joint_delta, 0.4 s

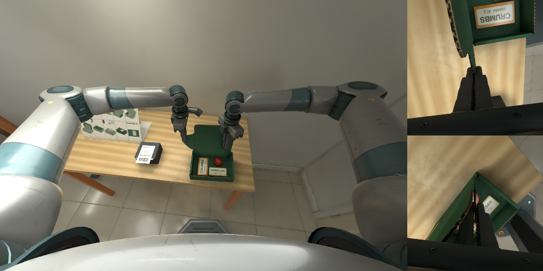R joints 83 32 -101 111 84 -79 143, 519 -116 988, -8 0 -100, -89 -45 7, 5. L joints 80 28 -96 102 83 -83 -20, 564 103 985, -7 1 -100, -100 7 7, 2. Torso joints 854. Base. Head 0 52. Camera 132 0 1572, 61 0 -79, 0 -100 0

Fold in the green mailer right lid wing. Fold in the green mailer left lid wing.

R498501503498496504521499 L501498499502499499499501 B500500500 E500500
